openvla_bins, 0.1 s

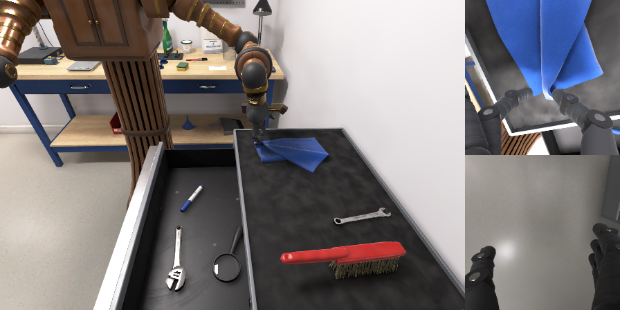R -694 43 545, -2 77 63, 100 -2 6, 126, tips 0 -75 145, 23 74 147, 0 74 147, -23 74 147. L 102 -70 869, 16 70 70, -34 70 -62, 26, tips 0 23 145, 23 -101 130, 0 -21 147, -23 -102 130. Camera 708, 2 -77 -63

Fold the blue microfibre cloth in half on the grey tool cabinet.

128 128 128 128 128 128 255 128 128 128 128 128 128 128 128 128 128 128 128 137 124 118 126 128 120 76 128 130 128 128 128 128 128 126 128 128 128 128
